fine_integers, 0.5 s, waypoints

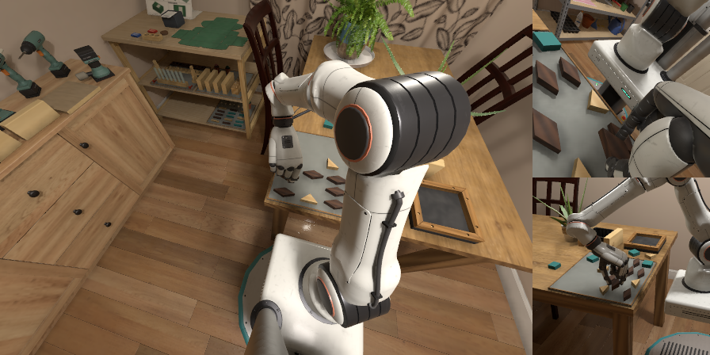R 399 196 74, 0 0 -100, -92 -39 0, 13, tips 21 43 176, 22 92 178, 9 62 90, -14 59 80, -31 59 73. Base. Camera 7 176 668, 50 14 -85, 27 -96 0
39903,19557,7364,26150,-17336,-24,1277,2136,4311,17582,2231,9189,17759,929,6247,8953,-1441,5919,8001,-3089,5892,7278,0,0,0

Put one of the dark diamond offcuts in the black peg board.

40017,15436,8364,26986,-16058,69,0,2252,5932,17110,2450,7505,17292,930,6338,8894,-1486,6050,7920,-3029,5886,7275,1,0,-1
